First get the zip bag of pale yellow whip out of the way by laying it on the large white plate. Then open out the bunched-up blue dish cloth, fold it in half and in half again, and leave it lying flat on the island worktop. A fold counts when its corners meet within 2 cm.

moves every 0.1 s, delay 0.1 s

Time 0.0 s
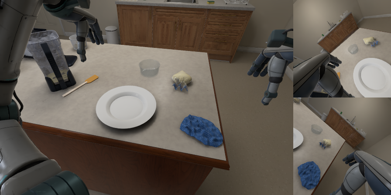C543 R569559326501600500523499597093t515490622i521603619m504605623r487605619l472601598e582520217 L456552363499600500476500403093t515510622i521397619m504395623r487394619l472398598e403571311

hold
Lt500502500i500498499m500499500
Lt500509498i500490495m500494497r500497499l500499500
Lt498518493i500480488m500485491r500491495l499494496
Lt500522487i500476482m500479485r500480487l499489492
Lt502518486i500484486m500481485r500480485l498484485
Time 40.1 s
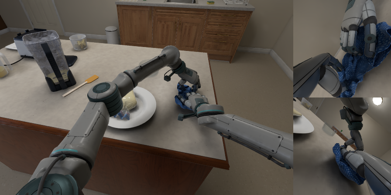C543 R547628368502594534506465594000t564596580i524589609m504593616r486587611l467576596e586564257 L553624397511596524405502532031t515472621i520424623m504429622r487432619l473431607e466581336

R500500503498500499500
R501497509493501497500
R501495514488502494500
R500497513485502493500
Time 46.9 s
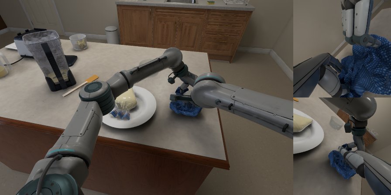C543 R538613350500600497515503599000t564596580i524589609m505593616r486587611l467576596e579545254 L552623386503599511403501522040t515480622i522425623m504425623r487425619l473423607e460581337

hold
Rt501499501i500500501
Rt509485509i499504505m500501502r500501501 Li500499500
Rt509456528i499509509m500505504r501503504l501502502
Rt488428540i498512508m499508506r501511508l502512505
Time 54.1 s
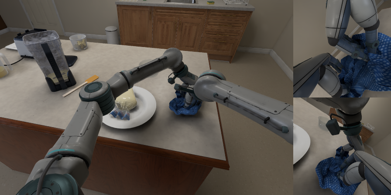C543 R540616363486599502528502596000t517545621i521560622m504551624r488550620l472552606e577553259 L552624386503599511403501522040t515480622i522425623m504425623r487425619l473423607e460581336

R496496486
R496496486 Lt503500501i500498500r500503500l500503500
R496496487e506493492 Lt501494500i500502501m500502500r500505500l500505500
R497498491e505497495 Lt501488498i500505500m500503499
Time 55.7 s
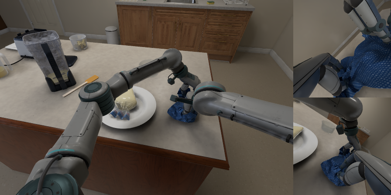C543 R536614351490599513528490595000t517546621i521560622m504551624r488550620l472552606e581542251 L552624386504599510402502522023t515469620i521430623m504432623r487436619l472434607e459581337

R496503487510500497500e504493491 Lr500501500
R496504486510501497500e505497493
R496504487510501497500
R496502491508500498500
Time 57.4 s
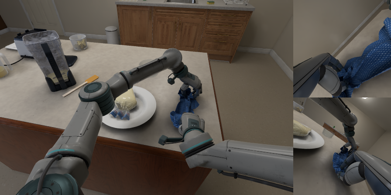C543 R531621336500593536527465590000t517546621i521561622m503553625r486555622l472552606e583541248 L552624385504599510403502522024t515470620i521431623m504432623r487437619l472434607e459581337

hold
hold
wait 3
R500501502t500509496i500495499m501494497r501495498l501499500
R501501505t499498499i499500500m500502498r501502499l499506501
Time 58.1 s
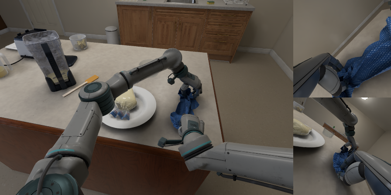C543 R531621336500593536527465590000t517546621i521561622m504553625r486555622l472552606e583541248 L552624385504599510403502522024t515470620i521432623m504432623r487437619l472434607e459581337

R501502506t499486500i500506500m500511498r501509499l499514502
R502503506t499481501i500508501m500514499r501511499l500514501
R502502505t499483501i500508501m501512499r501509499l500511500
Ri500504500r501507499l501506500
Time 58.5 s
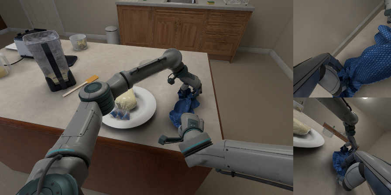C543 R532622338500593536527466590023t515529622i521568623m504567623r487566620l472567608e582542249 L552624386504599510403502522023t516470620i521431623m504432623r487437619l472434607e459581337

Rt500497500l501505500
Rm500501500
hold
hold
R501488503
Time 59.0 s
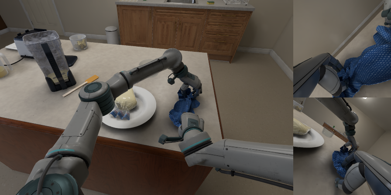C543 R532622338500593536527466590028t515526622i521569623m504569623r488570620l473572608e582542249 L552624386504599510403502522023t516470620i521432623m504432623r487437619l472434607e459581337

R503476503499499501500
R508472501497497503500
R514474498496494506500
R520478496494490508500
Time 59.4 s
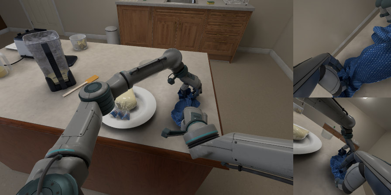C543 R534612338496594533525469592028t515526622i521569623m504569623r488570620l473572608e586536241 L552624386504599510403502522023t516470620i521431623m504432623r487437619l472434607e460581337

R523483494492489509500
R522485495493490509500e519501473
R517488496495491508500
R511493499497495505500
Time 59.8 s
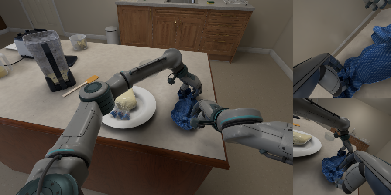C543 R542604335479595522514480597028t515526622i521569623m504569623r488570620l473572608e594536230 L552624386504599510402502522024t516470620i521431623m504432623r487437619l472434607e459581337

hold
hold
hold
Rl499502500
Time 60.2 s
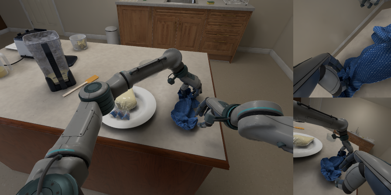C543 R544603334476595520512482598028t515526622i521569623m504569623r488570620l473572608e595537229 L552624386504599510402502522024t516470620i521431623m504432623r487437619l472434607e459581337

Rt514504501i501511501m500505501
Rt539524493i502537495m499525503r499511501l498505499
Rt549543479i504554483m500555494r497539496l495515497
Rt536557463i504553473m500565480r496554487l491532487
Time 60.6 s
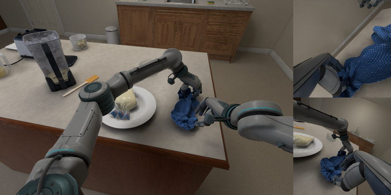C543 R544603334476595520512482598036t543538621i522593622m504585626r487577621l471576608e595537229 L552624386504599510402502522024t516470620i521431623m504432623r487437619l472434607e459581337

Rt503558457i503533478m501553472r496552477l490539477
Rt489540469r498531481l493531477
Rt490517486i501506494m500507494r499515488l498512489
Rt494504498i500499501m500496504r499506494l500504496
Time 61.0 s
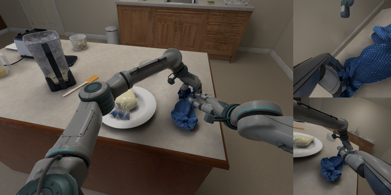C543 R544603334476595520512482598026t561602574i526637597m504648599r483635600l461617585e595537229 L552624386504599510402502522024t516470620i521431623m504432623r487437619l472434607e459581337

Rt501498502i499480512m500483513r500497502l500498502
Rt503496504i498465516m500465516r502477513l502488509
Rt504495505i498460510m500459512r503462515l504472513
Rt505495504m500466504r503458509l505467510
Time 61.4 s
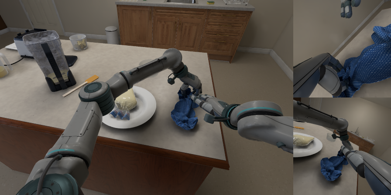C543 R544603334476595520512482598001t560600577i525611610m504621616r484624606l462610591e595537229 L552624386504599510402502522024t516470620i521431623m504432623r487437619l472434607e459581337

Rr502471502l504473503
Ri500493498m500491498l502485499
Rm500495499r500495499l501493498
R499501502499500499500 L499505502
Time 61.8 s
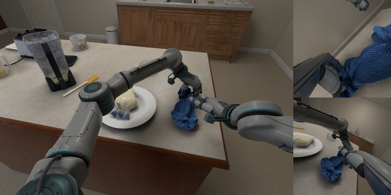C543 R544603334476595520512482598000t565596580i524591610m504595616r486588612l466578597e595537229 L552624386504599510402502522024t516470620i521431623m504432623r487437619l472434607e459581337

R495505505497502496500t500499500 L499494501t499505501i500498500m500498500r500497501l500497501
R490509510494504492500 L498483500498500501500t499508501i500495500m500495500r500491501l500494500
R486510517492505489500 L494481494493500501500t500509501i500493500m500492500r500490500l500489500
R484508523492506486500 L490487488489501501500r500490500l500490499
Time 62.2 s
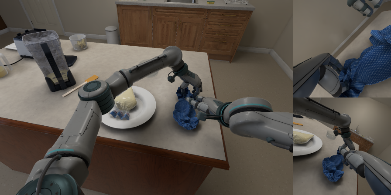C543 R541605337485598515515488598000t564595580i524589609m504593616r486587611l467577596e586533237 L551619385503600508402501522033t515476621i521428623m504429623r487431620l472430608e459579336

R484508526492506486500 L489493486487501501500
R485509527493505487500 L489498486486500501500r500497500
R488512524495503491500 L492508489489500501500
R491515519498502495500e480514523 L496517494494500500500
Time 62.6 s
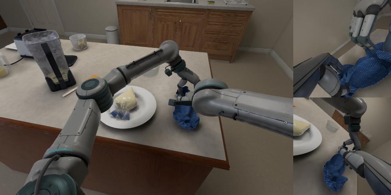C543 R536609348505600503521496598000t565595580i524589609m504593616r486587611l467577596e569534252 L546617378501599489403504522042t515481622i521424623m504424623r487424620l472422607e458579336

R494518514500501498500 L500519498498500500500
R495520509 L501516499
R496519504 L500509500
R497517500 L499506500
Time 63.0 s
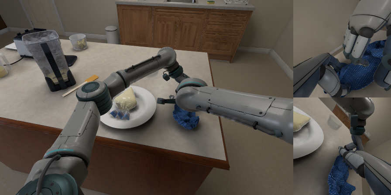C543 R533617353507600502522497597000t565595580i524589609m504593616r486587611l467577596e565539258 L546623377501599486403504522042t515481622i521424623m504424623r487424620l472421607e457581336

R499517498500500500500
R499517499 Lt500501501
R500510500e501505503
hold
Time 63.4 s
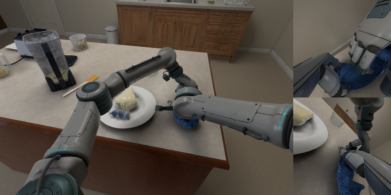C543 R532624353508600502522497597000t565595580i524589609m504593616r486587611l467577596e564540259 L546624377501599486403504522042t515480621i521424623m504424623r487424620l472421607e458581337

hold
hold
R500501501 Lt500501501
R498502502
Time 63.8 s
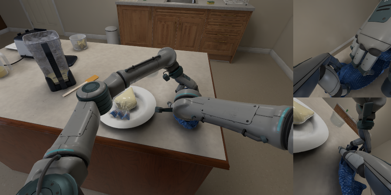C543 R532624353507600502522496597000t565595580i524589609m504593616r486587611l467577596e564540259 L546623377501599486403504522042t515480622i521424623m504424623r487424620l472421607e458581337

R493503505500502500500 Lt500502501
R490503506500503500500
R488503506
R488502505500501500500
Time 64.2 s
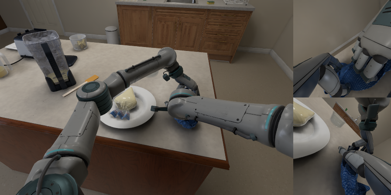C543 R528625354508600502525496597000t565595580i524589609m504593616r486587611l467577596e560542262 L546623377501599486403504522042t515480622i521424623m504424623r487424620l472421607e458581337

R488502502
R491502501
hold
hold
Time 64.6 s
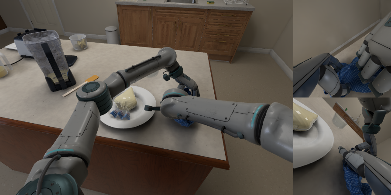C543 R525626355508600502525496597000t565595580i524589609m504593616r486587611l467577596e557542263 L546623377501599486403504522042t515481622i521424623m504424623r487424620l472421607e458581337

hold
R500500501 Lt500502501
R500500500
R500501495
R500501490
R499500488e504493495 Lt500503501
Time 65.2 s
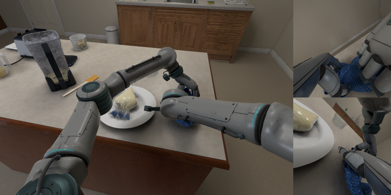C543 R524626353508600502525496597000t565595580i524589609m504593616r486587611l467577596e557540261 L546623377501599486403504522042t515481622i521424623m504424623r487424620l472421607e458581337

R499500488
R500500488
R499501488
R499501492
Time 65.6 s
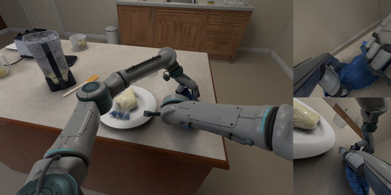C543 R524626347507600502525496597000t565595580i524589609m504594616r486587611l467577596e559537259 L546624377501599486403504522042t515481622i521424623m504424623r487424620l472421607e458581337

hold
hold
hold
hold
R500501496502500501500
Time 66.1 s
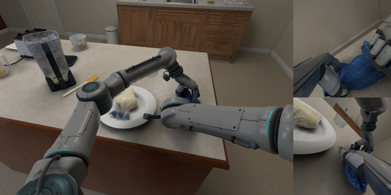C543 R524625346508600502525496597000t565595580i524589609m504593616r486587611l467577596e559536259 L546624377501599486403504522042t515481622i521424623m504424623r487424620l472421607e458581337

R500501490504499501500
R500501487505498502500 Lt500503500
R500502487505498502500
R500502488505498502500
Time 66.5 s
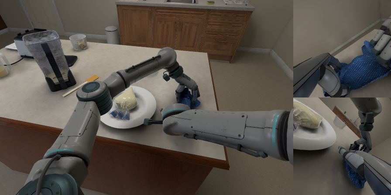C543 R523626341505600508524491597000t565595580i524589609m504593616r486587611l467577596e559532255 L546624377501599486403504522042t515481622i521424623m504424623r487424620l472421607e458581337

R499502488504498502500
R500502493502499501500
Lt500503501
hold
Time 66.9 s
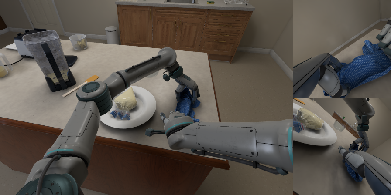C543 R523626337503599514522486597000t565595580i524589609m504593616r486587611l467577596e560530253 L546624377501599486403504522043t515481621i521424623m504424623r487424620l472421607e458581337

hold
R501494505
R503488509
R504485511
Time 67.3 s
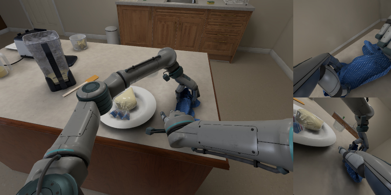C543 R524624339503599514522486597000t565595580i524589609m504593616r486587611l467577596e560529252 L546624377501599486403504522042t515481622i521424623m504424623r487424620l472421607e458581337

R504485511
R505482510
R508478508e509497493 Lt500503502
R512474503501500501500e515495488
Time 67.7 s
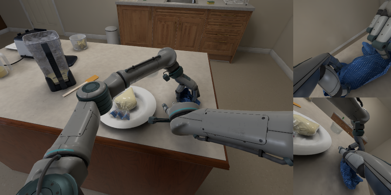C543 R526615343503599514522486597000t565595580i524589609m504593616r486587611l467577596e563528250 L546624377501599486403504522042t515481622i521424623m504424623r487424620l472421607e458581337

R516473497501498502500
R523478486502494506500
R530486475504491510500
R533491469504489512500e557510454
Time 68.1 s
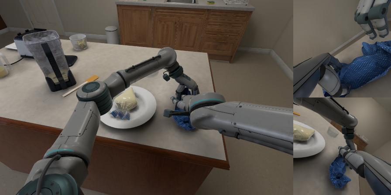C543 R535605337494598518515483597000t565595580i524589609m504593616r486587611l467577596e577526237 L546623377501599486403504522042t515480623i521424623m504424623r487424620l472421607e458581337

R531493469504488513500
R525495475504490511500t500501500 Lt500504500
R519496482503493508500
R509499492
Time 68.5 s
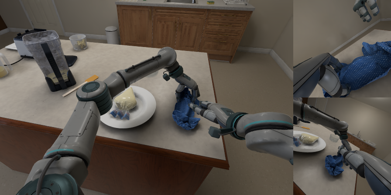C543 R545602325476595522504478598000t565596580i524589609m504593616r486587611l467577596e595533220 L546623377501599486403504522043t515482622i521424623m504424623r487424620l472421607e457581337

R503501498
hold
hold
Lt501503501
Rt500499500i499500501
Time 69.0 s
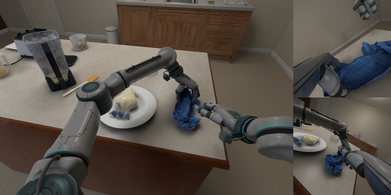C543 R546602324475594522503479598000t565596580i524589609m504593616r486587611l467577596e596533218 L546623377501599486403504522043t515481622i521424623m504424623r487424620l472421607e458581337

Rt508487508i499503505m500501501
Rt510459526i499508509m500505503r500501503l500503502
Rt491430539i498510509m500509505r501512507l502511505
Rt453414534i498510504m500509505r501516508l503523503
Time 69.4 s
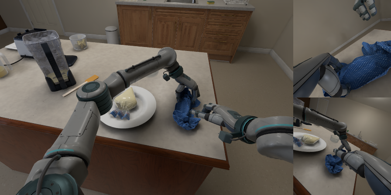C543 R546602324475594521503479598024t573559605i522597618m504598619r486591615l468581598e596533218 L546623377501599486403504522042t515481622i521424623m504424623r487424620l472421607e458581337

Rt447436519i499504502m500504504r501515504l504520500
Rt458463503i500502500m500504502r501507501l503513497
Rt481483497i500502500l502503499
Rt492492497l501501500 Lt500503501
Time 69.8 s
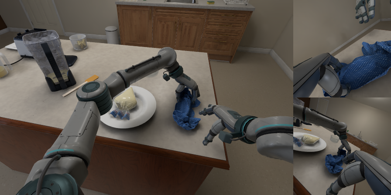C543 R546602324475594521503479598093t518494624i521602619m504605623r488605619l471601598e596533218 L546623377501599486403504522042t515481622i521424623m504424623r487424620l472421607e458581337

R500500504499499500500t497504498i500493502m500491500r500490500l501495503
R499500512498497500500t499510499i500489503m500488500r500487500l500492504
R497500520497496499500i500490503m500489500r500488500l500491504
R496500523496495499500t500510500i500491502m500489500r500488500l500492504
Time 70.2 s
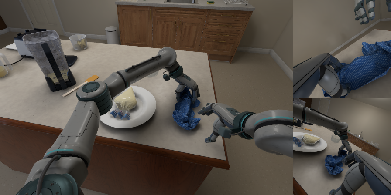C543 R546602329475595518500481598078t515501622i521593622m504594623r488593619l472594602e595534223 L546623377501599486403504522043t515481622i521424623m504424623r487424620l472421607e458581337

R496500524496495499500t500511500i500490501m500489500r500488500l501494502
R497500523497495499500t500510500i500489501m500489500r500488500l501494502
R497500522497495499500t500508500i500488500m500488500r500489500l500492502
R497500523497495499500t499506500i500490500m500495500r500495500l500494502
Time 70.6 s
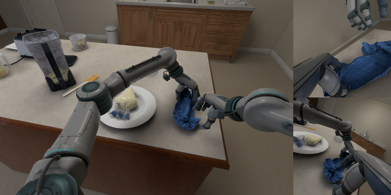C543 R544602338476596510492487599054t516512622i521580623m504580623r488578620l472585605e595540233 L546623377501599486403504522042t515481622i521424623m504424623r487424620l472421607e458581337

R496500523497495499500t499506500i500497500m500494500r500496500l500494502
R495500522497496499500t500506500i500497500l500494501
R494501520497496499500t500500499i500495499m500497499l500495501
R490503515497495499500t500496500i500498500m500499500l501500500
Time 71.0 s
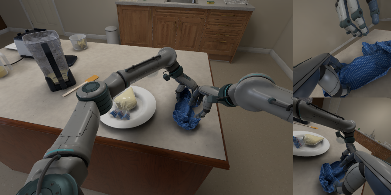C543 R542602347477597503484493598041t515518622i521574623m504575623r488575620l472578607e592546243 L546623377501599486403504522042t515481622i521424623m504424623r487424620l472421607e458581337

R488504511497495499500t500502500l500499500
R487504508497496498500
R487505506498496498500t500504500i500499500m500499500
R487507505498496499500t500503500i499500500l500499500e494508511
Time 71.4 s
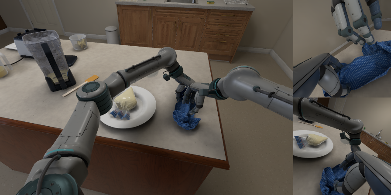C543 R536603350479598498477498597040t515519622i521574623m504574623r488575620l472577607e587548249 L546623377501599486403504522042t515481622i521424623m504424623r487424620l472421607e458581337

R490508505498497499500l501499500
R494510504i500501500l501498500
R497511502499499500500
R499511501
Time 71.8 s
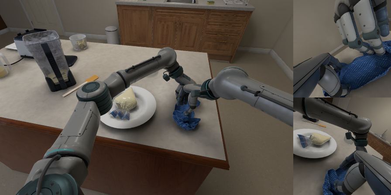C543 R533607351480598495474500597038t515521622i521574623m504574623r488575620l473575607e586551252 L546624377501599486403504522042t515481622i521424623m504424623r487424620l472421607e458581337

R500511501
R500512501
R500512501
R501511501
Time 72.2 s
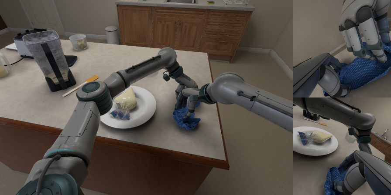C543 R533612351480598494474500597038t515521622i521574623m504574623r488575620l473574607e586553253 L546624377501599486403504522042t515481622i521424623m504424623r487424620l472421607e458581337

R501511501
R500512501
R500510501
R500506501
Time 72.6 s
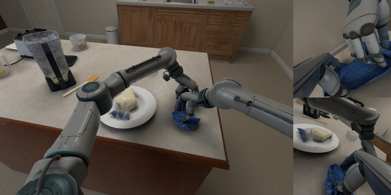C543 R533617351480598494474500597038t515521622i521574623m504574623r488575620l473574607e586554254 L546624377501599486403504522042t515481622i521424623m504424623r487424620l472421607e458581337

hold
hold
hold
R500502503494499498500t500506500i500493500m500495500r500495500l499491501
R500503504488497496500 Lt500503500
